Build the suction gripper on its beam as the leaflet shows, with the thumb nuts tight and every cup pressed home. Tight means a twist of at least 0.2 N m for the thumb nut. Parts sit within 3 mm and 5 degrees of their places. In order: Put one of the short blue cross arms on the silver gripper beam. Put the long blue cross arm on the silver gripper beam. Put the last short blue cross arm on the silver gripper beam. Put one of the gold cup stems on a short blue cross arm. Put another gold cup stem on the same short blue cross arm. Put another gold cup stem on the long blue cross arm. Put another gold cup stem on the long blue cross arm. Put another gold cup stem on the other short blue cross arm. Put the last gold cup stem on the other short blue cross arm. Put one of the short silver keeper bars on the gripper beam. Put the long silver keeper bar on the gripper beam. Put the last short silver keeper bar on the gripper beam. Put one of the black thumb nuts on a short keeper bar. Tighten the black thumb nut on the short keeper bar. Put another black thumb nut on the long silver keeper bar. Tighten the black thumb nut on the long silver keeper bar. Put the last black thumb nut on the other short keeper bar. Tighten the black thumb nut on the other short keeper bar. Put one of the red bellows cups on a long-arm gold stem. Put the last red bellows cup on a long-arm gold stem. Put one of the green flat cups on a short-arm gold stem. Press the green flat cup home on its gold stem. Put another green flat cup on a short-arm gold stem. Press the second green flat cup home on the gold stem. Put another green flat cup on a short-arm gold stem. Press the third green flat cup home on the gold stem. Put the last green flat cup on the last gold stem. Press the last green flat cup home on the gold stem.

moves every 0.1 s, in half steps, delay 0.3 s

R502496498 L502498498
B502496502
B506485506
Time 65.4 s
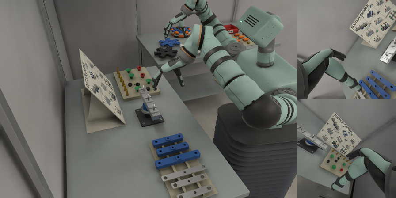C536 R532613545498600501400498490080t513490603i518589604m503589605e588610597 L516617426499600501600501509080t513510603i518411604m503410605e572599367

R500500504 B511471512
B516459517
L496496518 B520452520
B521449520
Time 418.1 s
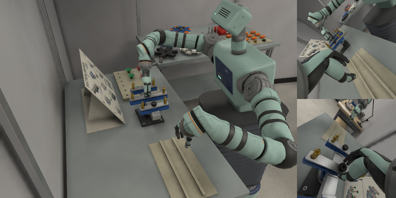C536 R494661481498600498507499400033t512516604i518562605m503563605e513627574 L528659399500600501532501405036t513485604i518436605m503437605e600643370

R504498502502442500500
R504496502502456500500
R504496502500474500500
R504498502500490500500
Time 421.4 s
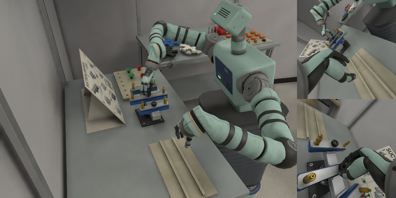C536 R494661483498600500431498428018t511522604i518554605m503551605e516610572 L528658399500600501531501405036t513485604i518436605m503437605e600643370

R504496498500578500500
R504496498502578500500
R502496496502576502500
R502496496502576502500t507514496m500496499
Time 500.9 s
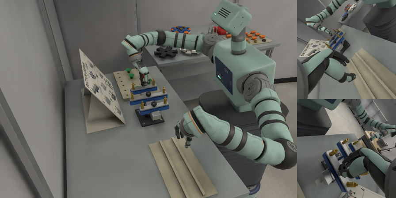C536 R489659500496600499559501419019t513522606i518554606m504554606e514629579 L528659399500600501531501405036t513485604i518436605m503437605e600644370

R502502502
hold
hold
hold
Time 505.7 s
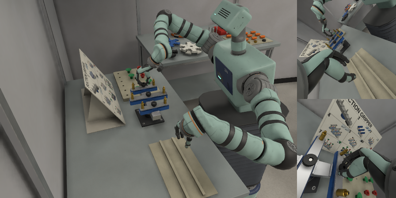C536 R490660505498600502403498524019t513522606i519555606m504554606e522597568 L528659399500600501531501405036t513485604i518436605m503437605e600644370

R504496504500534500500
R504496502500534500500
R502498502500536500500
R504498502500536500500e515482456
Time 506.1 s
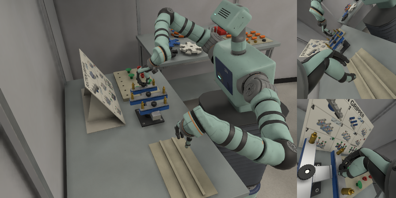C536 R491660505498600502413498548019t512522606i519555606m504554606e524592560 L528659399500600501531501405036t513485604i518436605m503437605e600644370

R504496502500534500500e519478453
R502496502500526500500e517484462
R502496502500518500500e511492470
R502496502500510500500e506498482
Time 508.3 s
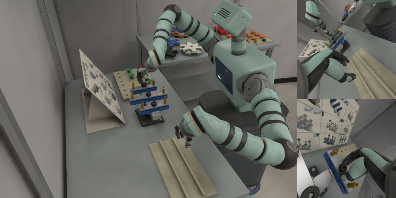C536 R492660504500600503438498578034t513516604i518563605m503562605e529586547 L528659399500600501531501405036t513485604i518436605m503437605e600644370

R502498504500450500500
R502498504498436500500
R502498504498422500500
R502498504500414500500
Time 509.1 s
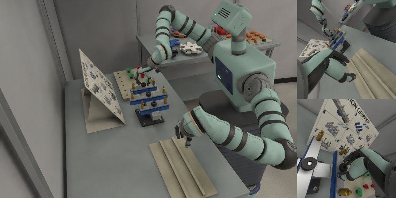C536 R490660504498600503402498518033t513516605i518562605m503562605e524593568 L528658399500600502531501405036t513485604i518436605m503437605e600644370

R502498504498410498500
R502498504500410498500
R500498502498410500500
R500498502498410498500
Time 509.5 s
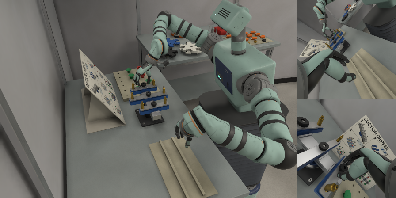C536 R488660503497600501413498451033t513516605i518562605m503562605e522605586 L528658399500600502531501405036t513485604i518436605m503437605e600644370

R500498502498410498500
R500498502498410498500
R502498500498410498500
R504498500500416498500
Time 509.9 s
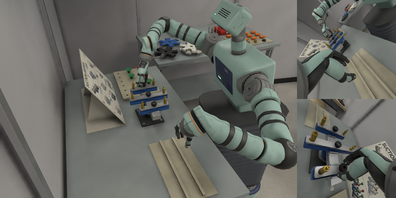C536 R488660502497600500463499407033t513516605i518562605m503562605e522615593 L528658399500600501532501405036t513485604i518436605m503437605e600644370

R502498500500428498500
R502498500500444498500
R504496500500460500500
R504496502500476500500
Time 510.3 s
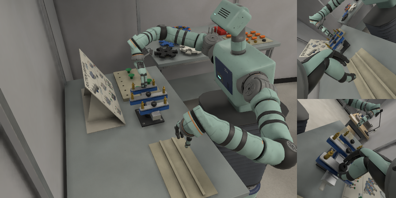C536 R488660501498600498535498406033t513516605i518562605m503562605e516626584 L528659399500600501531501405036t513485604i518436605m503437605e600644370

R502498502500490500500
R502498502
hold
hold
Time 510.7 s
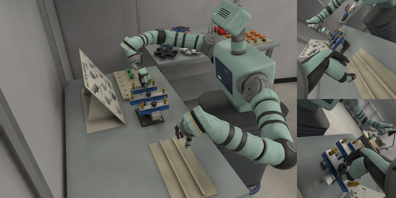C536 R488660500500600497558498419033t513516605i518562605m503562605e514627580 L528659399500600501531501405036t513485604i518436605m503437605e600644370

Rt500505500i500495500m500495500
hold
Rt500505500i500495500
Rt500505500i500495500m500495500
Rt500500499i500495500
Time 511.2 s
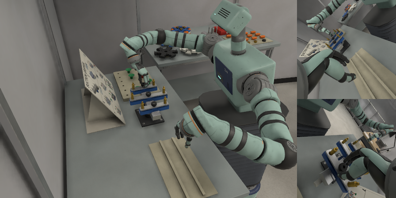C536 R488660500499600497559498419026t513520605i518559605m503559605e514627579 L528659399500600501531501405036t513485604i518436605m503437605e600644370

Rt500499500i500499500m500495500
Rm500495500
Rm500495500
R502498504500504500500t500504499i500496499m500500499
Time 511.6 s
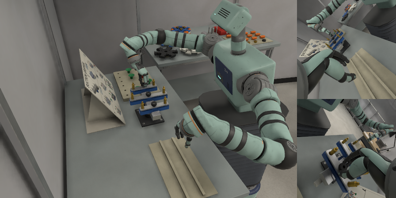C536 R488660500500600497559498419022t513520605i518556606m503553605e514627579 L528659399500600501531501405036t513485604i518436605m503437605e600644370

R502498504500514500500t500508499i500494499m500499499
R502498504500528500500t501509498i500494499
R502496504500540500500t501509498i500493498m500497499
R500496504500554500500t502509498m500496499e513484536
R500498504500566500500t502510497i499492497m500496498e519476540
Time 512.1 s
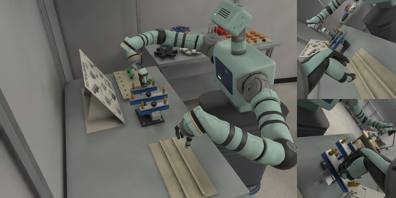C536 R488661500499600497552498415020t512521605i518555606m503553605e515627582 L528659399500600502531501405036t513485604i518436605m503437605e600644370

R502496504500572500500t503512497m500495498e521472537
R504496504498572500500t503513497i499491497e521466531
R504496502498572500500
R502496502500574502500
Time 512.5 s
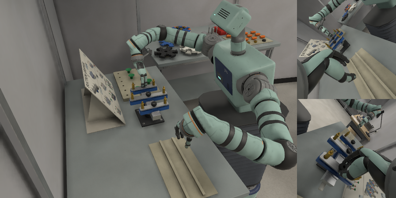C536 R487660501499600499511499401019t512522604i518554605m503552605e519621590 L528658399500600501531501405036t513485604i518436605m503437605e600643370

R504496502500574502500
R504496502498574500500
R504496500498574500500
R504496500500574500500
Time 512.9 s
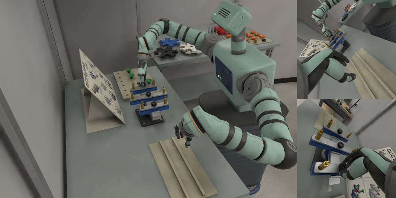C536 R487661502498600500457499410018t512522604i518554605m503552605e523612593 L528659399500600501531501405036t513485604i518436605m503437605e600644370

R504496500500574502500
R504496500500574502500
R504496500500574500500
R504496500502574500500t505512497
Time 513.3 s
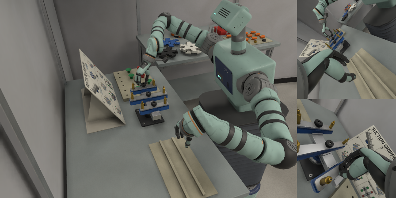C536 R488661504498600500415498447018t511522604i518554605m503552605e523604586 L528658400500600501531501405036t513485604i518436605m503437605e600644370

R504496498502576502500
R504496498502576502500
R504496498500574500500
R502496498500574500500
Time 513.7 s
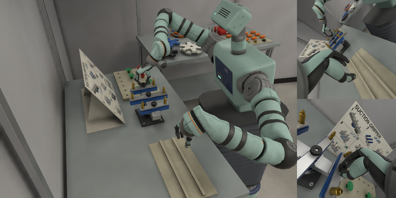C536 R489661505499600501400499500018t511522604i518555605m503552605e523595572 L528658400500600501531501405036t513485604i518436605m503437605e600644370

R502496498502568502500
R502494498502558502500
R502494498500546500500
R502496498500534500500
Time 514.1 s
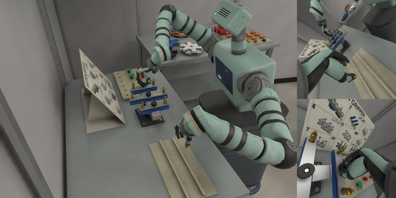C536 R491661505499600502415499553018t512523604i518555605m503552605e527588555 L528658400500600501531501405036t513485604i518436605m503437605e600644370

R502496500500522500500
hold
hold
hold
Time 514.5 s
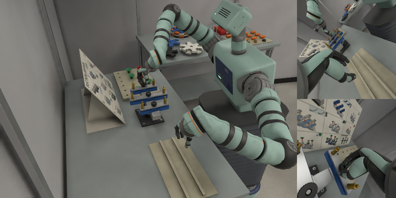C536 R492661504500600502434498576018t512523604i518555605m503552605e529586548 L528658399500600501531501405036t513485604i518436605m503437605e600644370

Rt503509498i499492498m501497499
Rt501503500i500497500m500499500
Rt500499500i500501500m500501500
Rt500499500i500501500m500501500
Rt500498500i500502500m500502500
Rt500498500i500502500m500502500
Rt501495500i500505500m500507500
Rt501496500m501509500
R502496502m501507500
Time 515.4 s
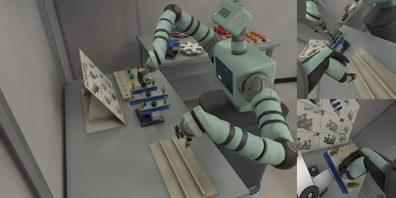C536 R492661504500600502438498578023t512521604i518558606m503555605e529586547 L528659399500600501532501405036t513485604i518436605m503437605e600644370

Rm501502500
hold
hold
R500498502500498500500
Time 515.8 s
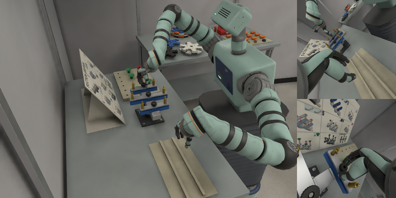C536 R492660504500600502438498578033t512517604i518562606m503563605e529586547 L528659399500600501532501405036t513485604i518436605m503437605e600644370

R500498502500488500500
R502498502500474502500
R502498504500458502500
R502496504500444500500
R502498504500430500500
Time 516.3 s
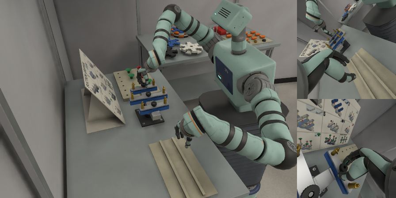C536 R491661504500600502435498576033t512516604i518562606m504562605e529586548 L528659399500600501531501405036t513485604i518436605m503437605e600644370

R502498502500418500500
R502498502500412500500
R502498504498410500500
R502498504498410498500
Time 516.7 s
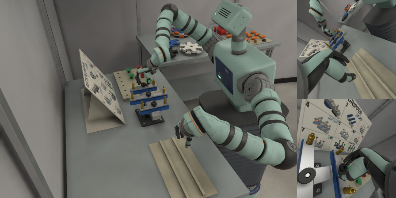C536 R490661504498600503406497535033t512516604i518562606m504562605e525591565 L528659399500600502531501405036t513485604i518436605m503437605e600644370

R500498504500410498500
R500498504500410500500
R502498504498410500500
R502498504498410498500
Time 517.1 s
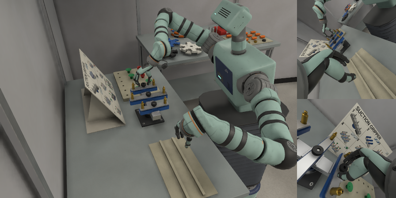C536 R489661504498600502405498468033t512516604i518562606m504562605e523602584 L528658399500600502531501405036t513485604i518436605m503437605e600644370

R500498502498410498500
R500498502498410498500
R502500502498410498500
R502498500498410498500
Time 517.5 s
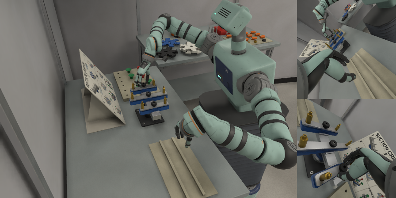C536 R488661503497600501441499419033t512516604i518562606m504562605e523610592 L528658399500600502531501405036t513485604i518436605m503437605e600644370

R502498500500412498500
R502498500500422498500
R502498500500436498500
R504498500500452498500
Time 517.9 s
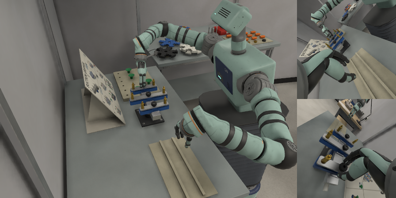C536 R487661501498600498513498401033t512516604i518562606m504562605e518623588 L528658399500600501532501405036t513485604i518436605m503437605e600644370

R504496500500466500500
R502496502500482500500
hold
hold
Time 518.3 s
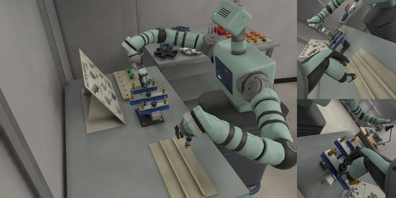C536 R488661500500600497555498416033t512516604i518562606m504562605e515626580 L528659399500600501531501405036t513485604i518436605m503437605e600644370

Rt500503500i500496500m500497500
Rt500506500i500494500m500495500
Ri500494500m500495500
Rt500505500i500494500m500495500
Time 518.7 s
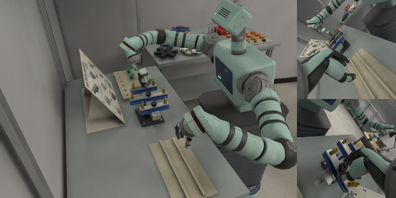C536 R488661500500600497559498419033t512517604i518562606m504562605e514626579 L528659399500600501531501405036t513485604i518436605m503437605e600644370

Rt500499500i500494500m500495500
Rt500499500i500499500m500495500
Ri500499499m500494500
Rt501503499i500495498m500499499
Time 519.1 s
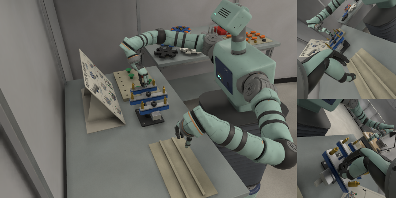C536 R488661500500600497559498419022t512521605i518556606m504555606e514626579 L528659399500600501531501405036t513485604i518436605m503437605e600644370

R502498504500502500500t501509498i500491498m500498498
R502496504500510500500t501512498i499490498m500497498
R502496504500522500500t501511498i499490498
R502496504500534500500t502512497i499489497m500496499
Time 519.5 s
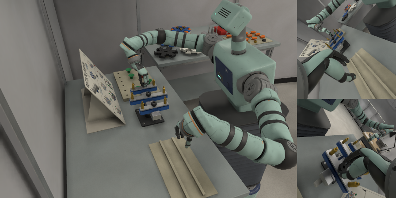C536 R488661500500600497559498419021t513520604i518555605m504553606e514626579 L528659399500600502532501405036t513485604i518436605m503437605e600644370

R502496504500546500500t502513496i499488496e511486532
R502498504500558502500m500496498
R502498504500568502500
R502496504498574500500t503513497
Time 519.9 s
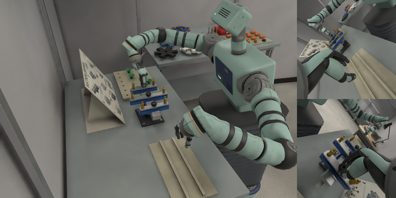C536 R488661500500600498541498409019t511522604i518554606m503553605e515626583 L528659399500600502531501405036t513485604i518436605m503437605e600644370

R504496504498574500500
R504496504500574500500
R504496502500574500500
R504496502498574500500
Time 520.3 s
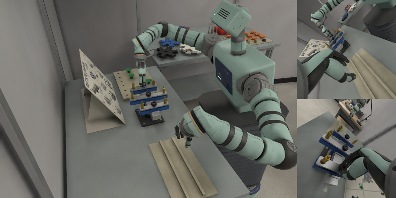C536 R487661501498600499490498400018t511522604i517554606m503552605e520620591 L528659399500600502531501405036t513485604i518436605m503437605e600644370

R504496502498574502500
R504496502500574502500
R504496502500574500500t505513496m500497499
R504496502500574500500
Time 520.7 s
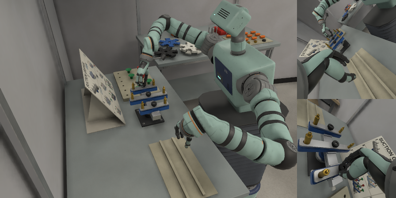C536 R487661503497600499433498425018t511522604i517554606m503552605e523609591 L528659399500600501531501405036t513485604i518436605m503437605e600644370

R504496502500574500500
R504496500502574500500e502452426
R504496500502574502500e506450418
R504496500502576502500
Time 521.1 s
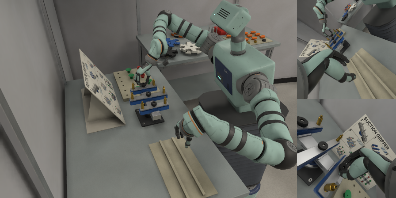C536 R488661504498600500406498466018t512522604i517554606m503552605e523603585 L528659399500600501531501405036t513485604i518436605m503437605e600644370

R504496500500576500500
R504496500500574500500
R504496500502572500500
R502496498502564502500
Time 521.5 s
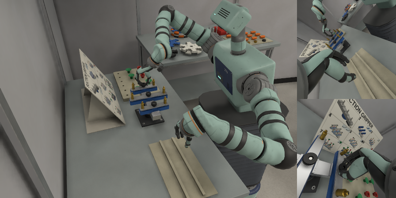C536 R490661505499600501404498528018t512522604i517554606m503552605e525590565 L528659399500600501531501405036t513485604i518436605m503437605e600644370

R502494498502552502500
R502496500500540500500
R502496500500528500500
R502496500500516500500
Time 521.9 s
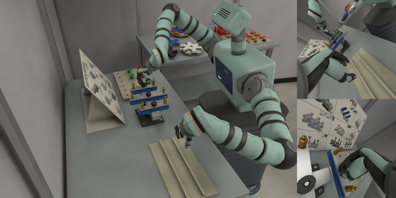C536 R491661504499600502425498566018t512522604i517554606m503553605e528586553 L528659399500600501531501405036t513485604i518436605m503437605e600644370

Ri500486496m501497500
hold
hold
hold
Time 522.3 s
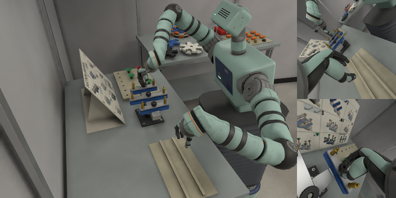C536 R492661504500600503438498578018t512522604i517555606m503553605e530585547 L528659399500600501531501405036t513485604i518436605m503437605e600644370

Rt502510498i499490497m500498499
Rt501503499i500497499m500499499
Rt500499500i500501500m500501500
Rt500499500i500501500m500501500
Rt500498500i500501500m500502500
Rt500498500i500502500m500503500
Rt501494500i500506499m500507500
Rt501495501i499507499m500509500
Rt501498500i499505499m500506499
Ri500501500m500502500
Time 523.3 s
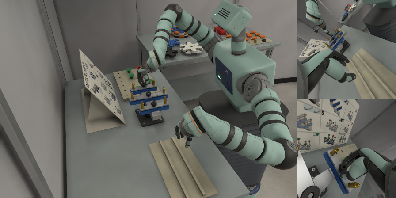C536 R492661504500600503438498578024t512520604i518557606m503556605e530585546 L528659399500600501532501405036t513485604i518436605m503437605e600644370

Rt500501500i500499500
hold
R502498502500498500500
R502498502500486500500
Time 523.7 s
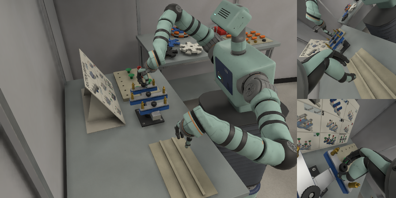C536 R492661504500600503438498578034t512517604i518563605m503563605e530585546 L528659399500600501532501405036t513485604i518436605m503437605e600644370

R502496502500474500500
R502496504500458500500
R502498504500444500500
R502498504500428500500
R502498502498416500500e472542591
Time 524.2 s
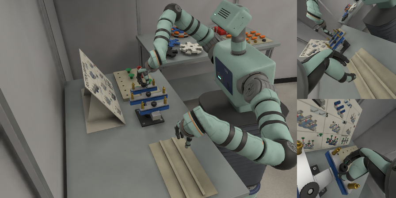C536 R491660504500600503427498569033t512517604i518562605m503563605e529585552 L528659399500600502531501405036t513485604i518436605m503437605e600644370

R502498504498412500500e475554597
R500498504500412500500
R500496502500410500500
R502496502498410500500
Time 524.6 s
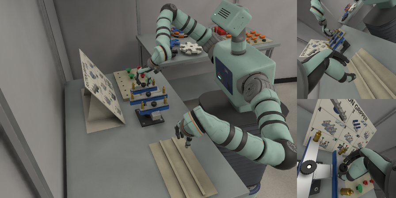C536 R490661504498600502402498518033t512517604i518562605m503563605e524593570 L528659399500600502531502405036t513485604i518436605m503437605e600644370

R502498504498410498500
R502498504498410498500
R500498504498410500500
R500498502498410500500
